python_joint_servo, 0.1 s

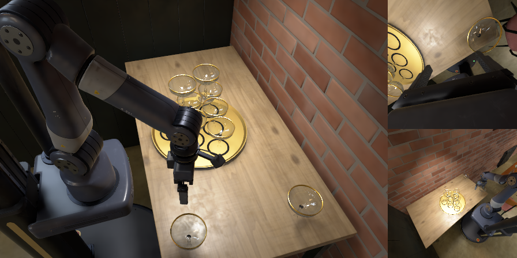R joints 28 11 111 1 59 -8, 329 -142 208, -1 1 -100, -35 -94 -1, 110. Torso joints 515. Base. Camera 235 -555 888, 18 64 -74, 96 -28 -1
arm.servo_j([0.493, 0.183, 1.940, 0.009, 1.029, -0.139])
arm.gripper.move(0.110)
torso.move(0.515)
base.move(0.000, 0.000, 0.000)

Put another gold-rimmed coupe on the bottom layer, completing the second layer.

arm.servo_j([0.633, 0.267, 1.924, -0.002, 0.959, -0.229])
